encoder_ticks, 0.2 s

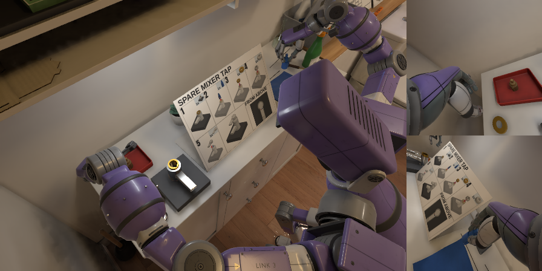R joints 127 102 -55 109 107 -87 -7, 386 -443 210, 0 -1 -100, 95 31 0, 10, tips 15 34 124, 24 57 125, 6 61 126, -10 43 56. L joints 141 36 -95 61 82 -65 27, 731 250 140, 0 0 -100, -100 0 0, 38, tips 15 -20 124, 23 -73 125, 6 -73 125, -10 -41 66. Torso joints 257. Camera 308 401 825, 27 -51 -82, -89 -45 -2
3493,3211,1424,3283,3267,1061,1970,10,15,34,124,24,57,125,6,61,126,-10,43,56,3653,2463,962,2739,2986,1309,2355,38,15,-20,124,23,-73,125,6,-73,125,-10,-41,66,257

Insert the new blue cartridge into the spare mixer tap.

3509,3167,1467,3388,3229,1035,2168,0,17,49,119,22,48,122,6,49,121,-10,44,56,3647,2513,982,2738,3024,1316,2248,38,15,-21,124,23,-73,125,6,-74,125,-10,-41,65,256
